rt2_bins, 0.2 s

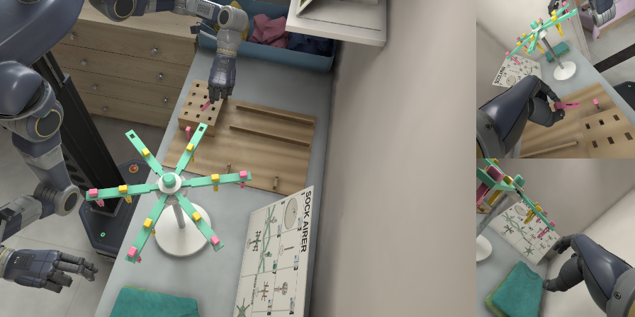R 254 -476 1055, 59 -2 -81, 79 21 57, 70, tips 15 4 125, 24 89 126, 6 89 125, -10 40 66, -21 39 60. L 388 136 1016, -10 -12 -99, -12 99 -11, 8, tips 17 -28 124, 16 -60 126, 6 -44 68, -10 -41 61, -21 -41 55. Base. Camera 623 -575 1893, -10 50 -86, 97 25 3

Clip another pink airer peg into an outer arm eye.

0 128 128 128 128 128 128 67 128 128 128 128 128 128 128 128 128 128 128 128 128 128 128 130 117 145 133 109 121 255 128 128 128 128 128 128 128 128 128 128 128 128 128 128 128 128 128 128
